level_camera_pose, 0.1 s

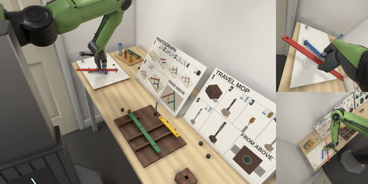R -229 654 1012, 1 100 0, -3 0 100, 12, tips 15 32 125, 21 59 125, 4 59 125, -12 57 122. Base. Camera 755, 0 64 77, 100 0 0
R443663503501600500497500600012t500500500i500500500m500500500r500500500 B500500500

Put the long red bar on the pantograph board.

R443663503500600500497500600000t500526491i499485494m501494497r500496499 B561499485
